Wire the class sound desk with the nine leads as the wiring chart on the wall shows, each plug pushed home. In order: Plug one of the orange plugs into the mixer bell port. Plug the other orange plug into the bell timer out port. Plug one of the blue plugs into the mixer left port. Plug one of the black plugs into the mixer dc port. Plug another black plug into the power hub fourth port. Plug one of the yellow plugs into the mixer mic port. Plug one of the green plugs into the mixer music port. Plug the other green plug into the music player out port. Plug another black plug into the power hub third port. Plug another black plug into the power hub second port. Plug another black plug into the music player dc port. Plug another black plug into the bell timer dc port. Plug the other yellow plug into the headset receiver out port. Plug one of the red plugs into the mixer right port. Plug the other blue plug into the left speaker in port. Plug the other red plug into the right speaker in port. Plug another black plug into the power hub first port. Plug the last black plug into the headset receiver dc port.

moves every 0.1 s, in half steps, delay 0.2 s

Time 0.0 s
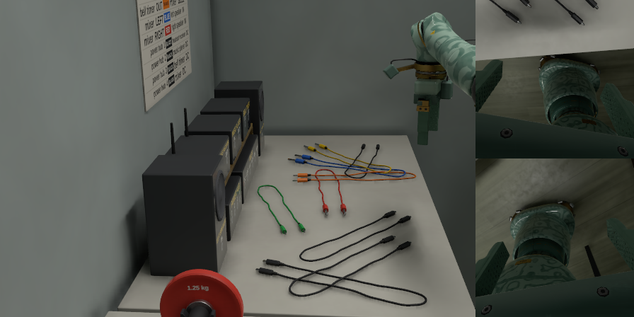C517 R663598670500600500543500590110e701564729 L601596596500600500543500590110e611556525

hold
R503492499 L503492499e507486499
R504478497e512474495 L504476497e515466496
R505460498501500503500e518454491 L505458498501500503500e521446497
R505448498e521444488 L505448498e525438499
R503446499e520444487 L503446499e524438501
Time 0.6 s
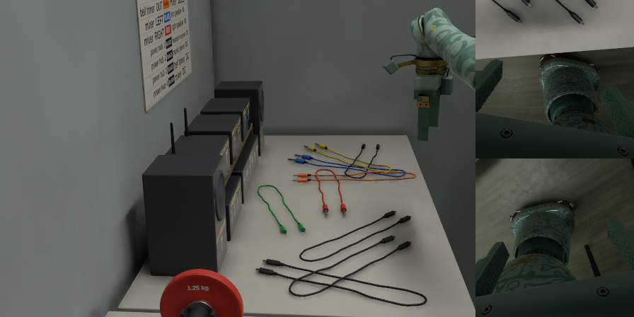C517 R664595670500600500543500590110e702561729 L601593595500600500543500590110e613552525

R500452500e517448488 L500452500e521444504
R497460501e514452489 L497458501e516450504
R497472501e511460492 L497472501501500498500e512458504
R497486501499500497500e506476496 Le505472503
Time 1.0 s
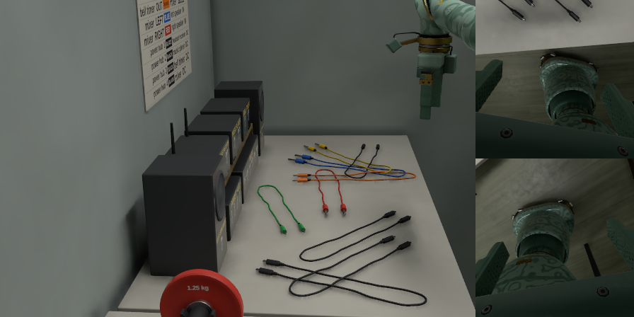C517 R664584670499600501543500590110e706549726 L602581595499600500543500590110e618539525

hold
R499502502500500500500 L498502499
L500498500500500500500
R503496499 L502496501
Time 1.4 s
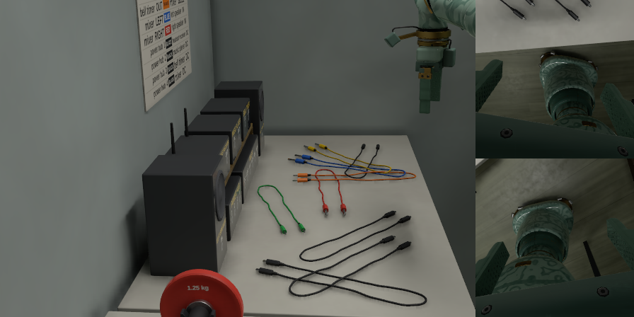C517 R663582670501600500543500590110e708544725 L601579595500600500544500590110e619533526

hold
B501500502
B503501505
B505502509
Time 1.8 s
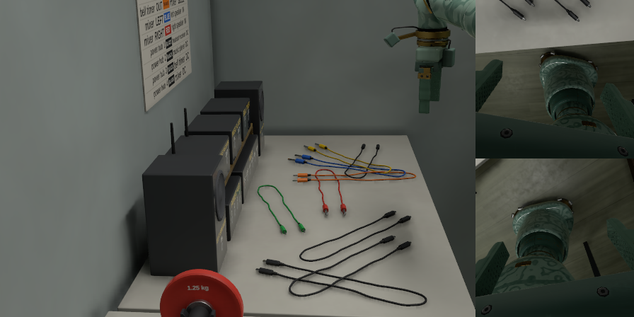C517 R663581670500600500543500590110e708544725 L601579596500600500544500590110e619533526

B508503512
B510504516
B512505520
B514506523
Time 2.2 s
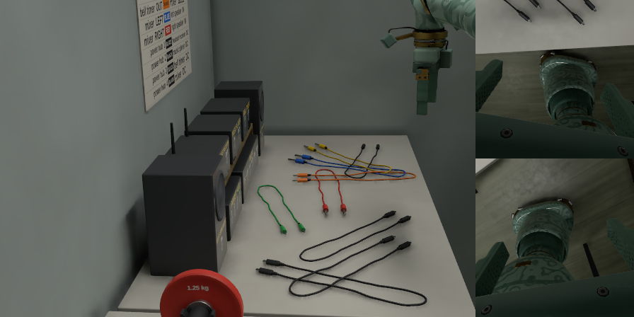C517 R658581669500600500540500591110e702544725 L598579592500600500541500591110e619533523

B516506526
B518507529
B519508532
L499500497 B520509533
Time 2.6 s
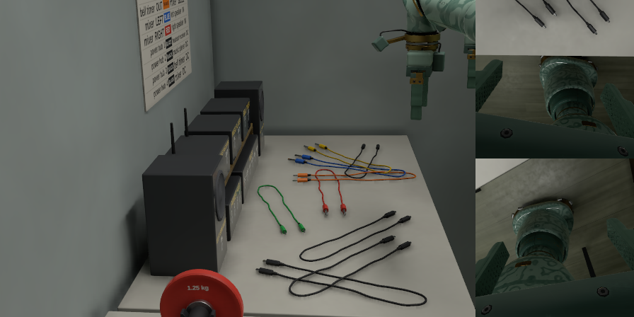C517 R646581663500600500533500594110e687544723 L592579582500600500534500594110e617533516

B522509536
B523509538
B524510539
B524510539
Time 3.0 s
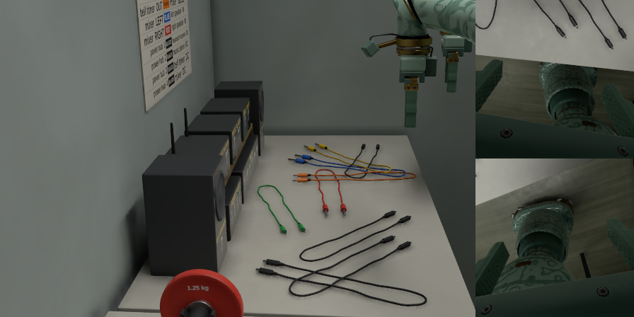C517 R629581654500600500523500597110e664544718 L584579568500600500524500597110e616533505

B525510541
B525511541
B524511540
B524510540
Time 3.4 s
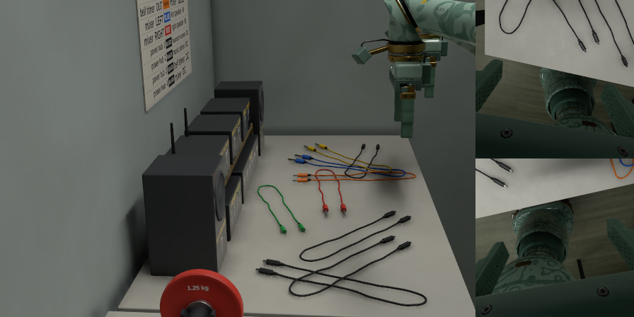C517 R610581642500600500511500599110e637544709 L576579550500600500511500599110e616533492

B524510539
B523509537
B522509536
B521509535
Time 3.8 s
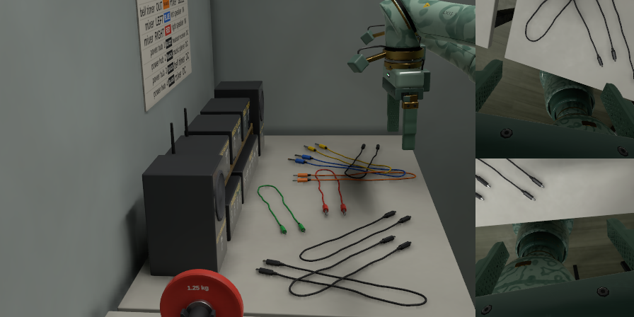C517 R593581627500600500499500600110e612544697 L571579532500600500499500600110e618533479

B520508532
B518507529
B516507526
B514506524
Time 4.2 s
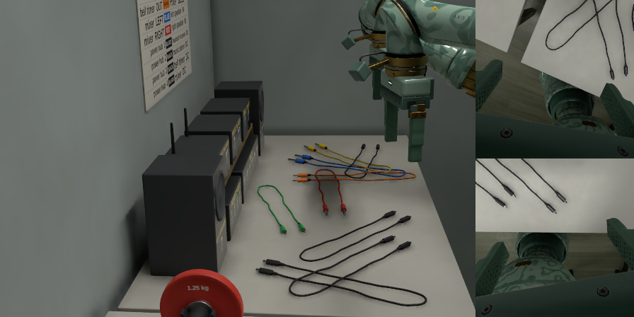C517 R581581613500600500489500599110e591544684 L568579516500600500489500599110e620533468

B513505521
B511504517
B508503513
B505502509
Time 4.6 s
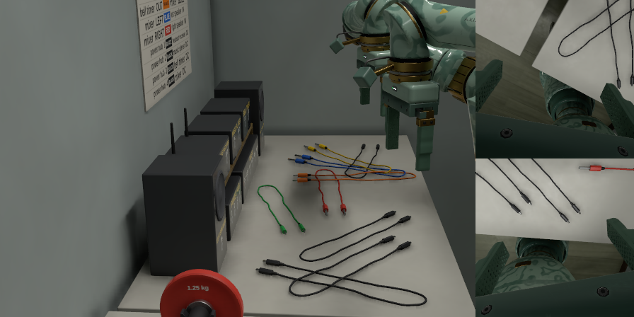C517 R573581602500600500482500598110e578544674 L567579505500600500482500598110e623533461

B504501506
hold
hold
hold
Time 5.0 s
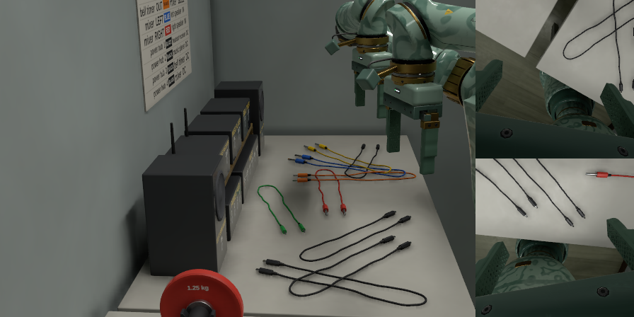C517 R571581599500600500479500598110e573544669 L567579501500600500479500598110e624533457

hold
hold
hold
hold
R504500500497502496500
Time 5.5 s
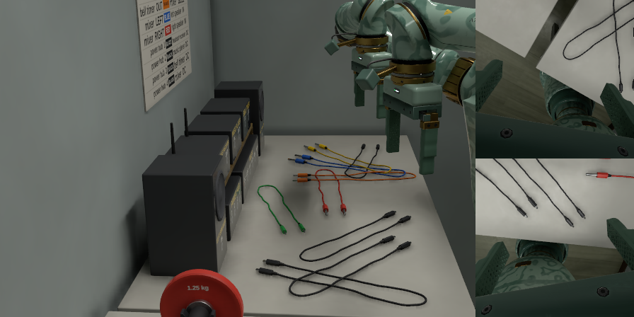C517 R570581599500600500479500598110e572544669 L567579502500600500480500598110e624533457

R507502499495506493500
R511506496489508490500e505510513
R514506494487512487500e506512519
R518504491483516480500e508516524
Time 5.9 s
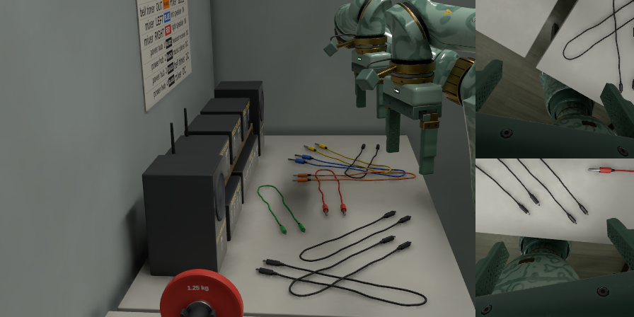C517 R571582599504600497482503598110e572545670 L567579502500600500480500598110e624533457

R521504488478520473500e510524529
R524500487476526468500e512530535
R529494483471532463500e516534539
R529486478468538457500e522536542
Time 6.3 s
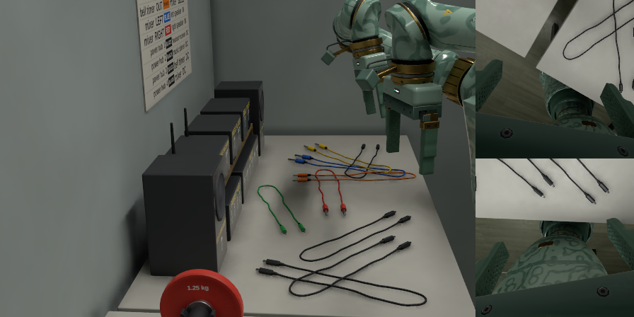C517 R575583596519596481498519598110e574549675 L567579502500600500480500598110e624533457

R527474478467542450500e525540544
R519462476466548443500e529542546
R510450476464554433500e535544546
R496436480463560426500e543542548
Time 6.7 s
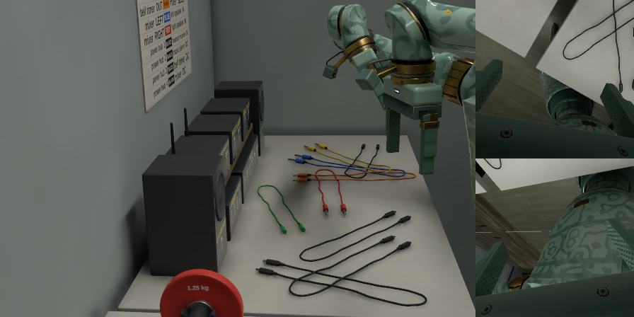C517 R581579592539578452536536586110e578556684 L567579502500600500480500598110e624533457

R477426488464564420500e551540550
R452418498462568410500e558538549
R428418515461568403500
R406426536461568398500
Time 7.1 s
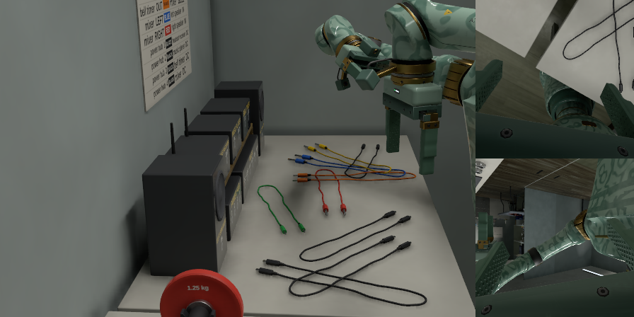C517 R577564588541536416585518549110e587565694 L567579502500600500480500598110e624533457

R384438558459570390500
R370456583456568387500
R363482609452568385500
R368512631450568386500
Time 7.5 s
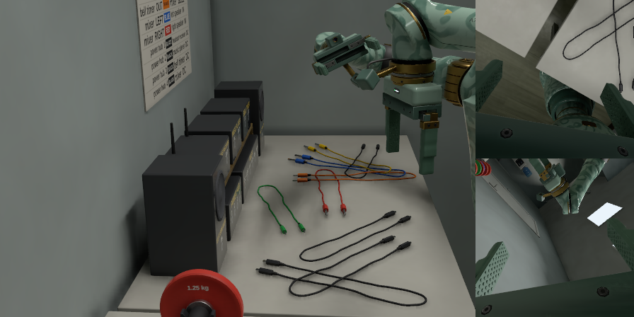C517 R555550598500489401587451505110e602571703 L567579502500600500480500598110e624533457

R379542650447568387500
R398568664443566389500
R427590669442566396500
R458606671442568400500
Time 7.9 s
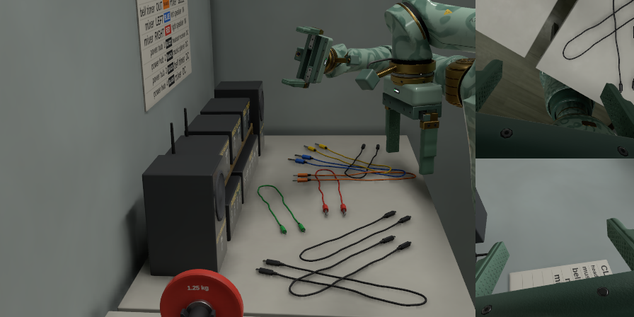C517 R528555627438482423520402507110e619573709 L567579502500600500480500598110e624533457

R491614663445566408500
R520618653446566415500
R546616637450566421500
R567608621452564427500e559472489
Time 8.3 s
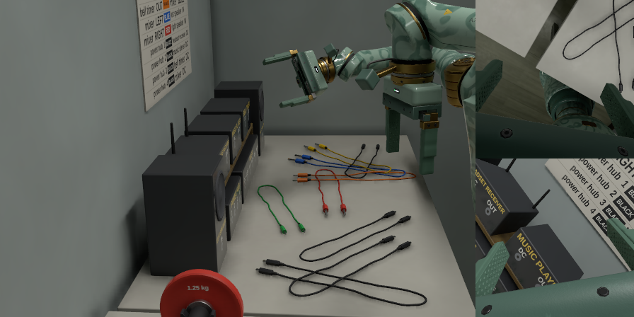C517 R521579663408516464466422553110e637569710 L567579502500600500480500598110e624533457

R582594601456560436500e554472486
R589582582461558443500e547470486
R591568565468552448500e538470486
R589556551471546454500e534470486
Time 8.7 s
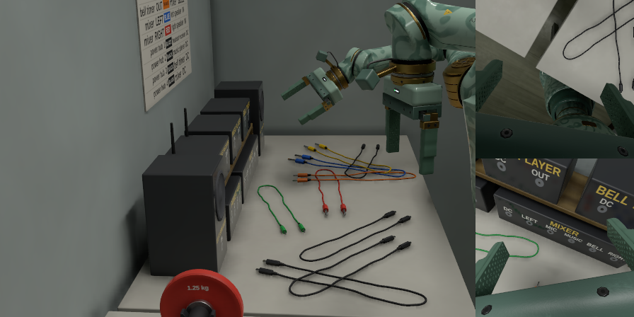C517 R536601688417555494471467590110e650563708 L567579502500600500480500598110e624533457

R584544537477542462500e528472485
R572532527482534469500e521478486
R558524518484528474500e516482490
R546516512487522480500e511484492
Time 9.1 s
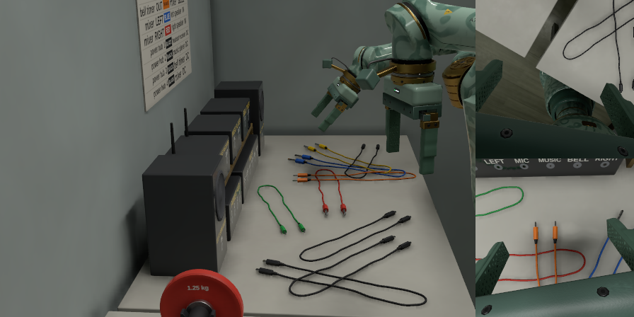C517 R555613698438578505498492600110e659557705 L567579502500600500480500598110e624533457

R534510508494514486500e507488495
R516504504497506492500
R504500500
R502500501
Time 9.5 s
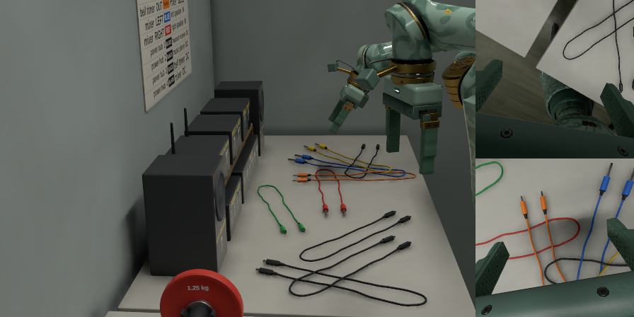C517 R564616700449586506511499599110e662553703 L567579502500600500480500598110e624533457

hold
hold
R488516496500500500486
R477536493500500500460
R464556491500500500472
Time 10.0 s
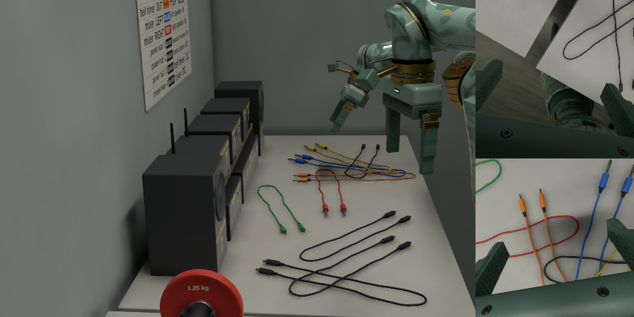C517 R564616700450586506512500599109e662553702 L567579502500600500480500598110e624533457

R458568490500500500473e442530523
R453574490e437536523
R453568490500500500487e437534518
R462554490
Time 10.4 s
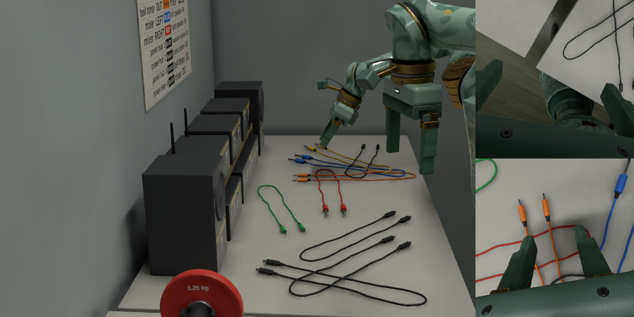C517 R555630698451587506512500599043e652557707 L567579502500600500480500598110e624533457

R474536494
R487518496
R496506498
hold
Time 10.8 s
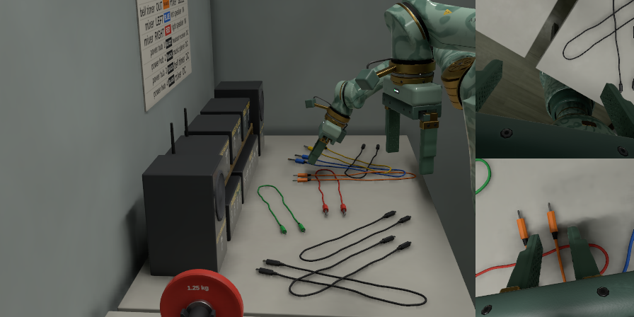C517 R548640697451587506512500599030e640563709 L567579502500600500480500598110e624533457

hold
R495510502500502500500
R488522501
R484530501
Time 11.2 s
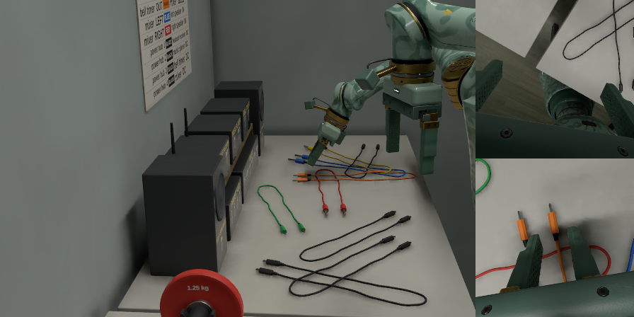C517 R547641697451587506512500599030e639564710 L567579502500600500480500598110e624533457

R482532500501502503500
R487528500
R488520501500502500500
R493512501
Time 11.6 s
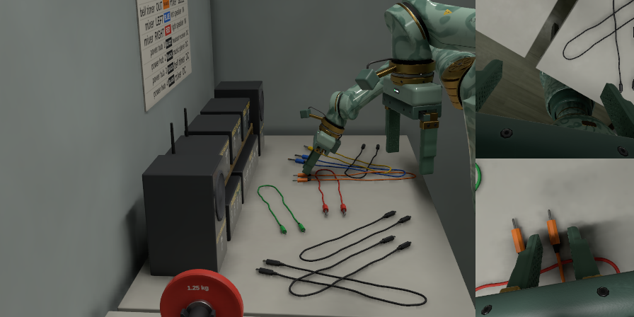C517 R544648697450586507513500599030e634566710 L567579502500600500480500598110e624533457

hold
hold
R502498501500500500470
hold
hold
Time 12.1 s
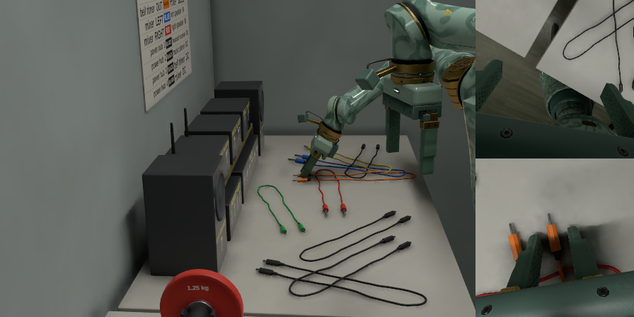C517 R542650697450587507514500599030e631568710 L567579502500600500480500598110e624533457

hold
R501496498
R503480499
R503460504
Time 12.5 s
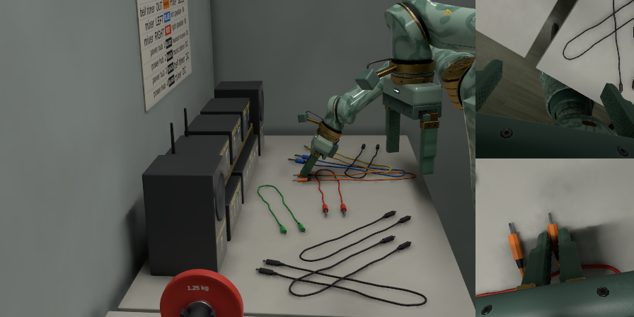C517 R542650697451587507514500599010e631568710 L567579502500600500480500598110e624533457

R492444516499500502500
R476440530501500503500e509496500
R452460548502500505500e484512501
R431484557501500507500e462522501
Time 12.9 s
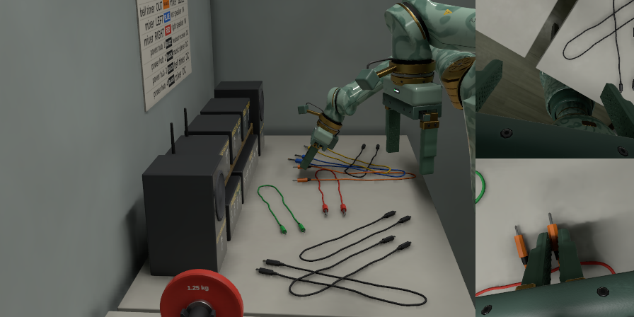C517 R542642698450586507514500599010e634566710 L567579502500600500480500598110e624533458

R425506548
R427516535
R441518520501500503500
R459516511
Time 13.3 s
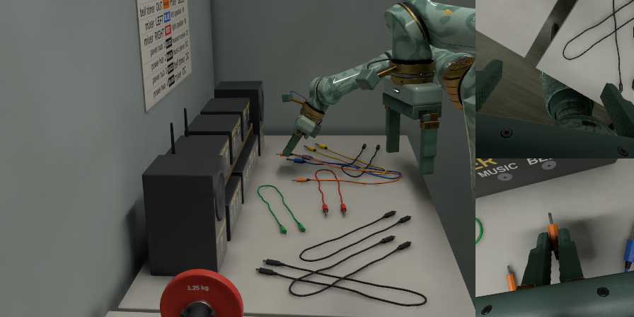C517 R529638709447585507514500599010e626570710 L567579502500600500480500598110e624533457

R479508505
R493502501
R500500500
hold
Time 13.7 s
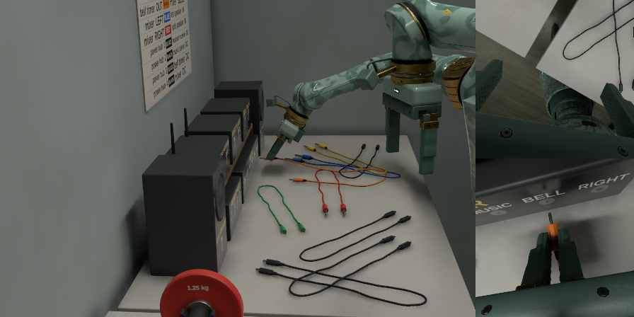C517 R519641712447584507514500599010e617574709 L567579502500600500480500598110e624533457

hold
hold
hold
R496500498
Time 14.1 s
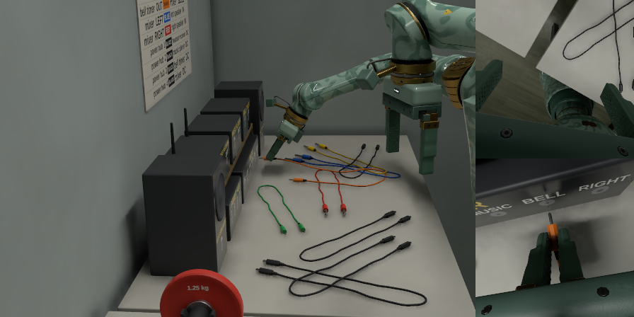C517 R519641712446584507514500599010e617574709 L567579502500600500480500598110e624533457

R494500499
R491500500
R491500500
R491498500
